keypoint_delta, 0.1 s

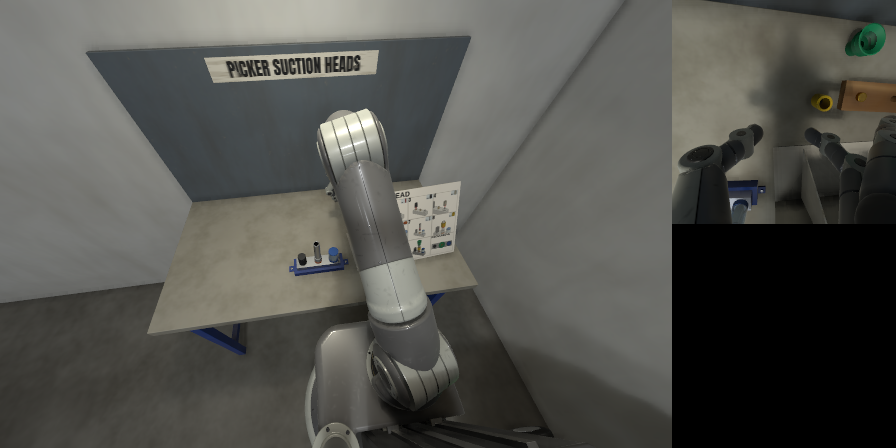R 42 680 694, 8 99 10, 98 -9 16, 55, tips 0 -40 176, 30 122 159, 0 38 178, -30 124 157. Base. Head -7 52. Camera 819, 0 78 62, 100 0 0

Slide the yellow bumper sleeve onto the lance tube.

R551514519494495530497501501t500499500i500503497m500500500r500499501
